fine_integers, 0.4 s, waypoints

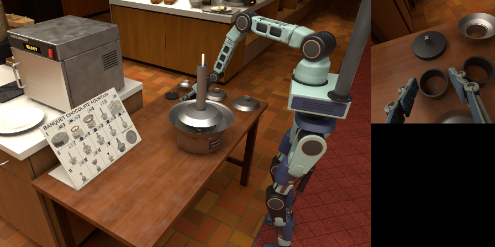R 683 -272 36, 68 -18 -71, -26 -97 0, 63. Base. Camera 151 1313 923, 27 -80 -54, -95 -33 1
68270,-27180,3557,27895,-3630,11573,6310,0,0,0

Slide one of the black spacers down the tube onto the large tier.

68259,-27175,3335,27836,-3770,11633,3807,15,9,0
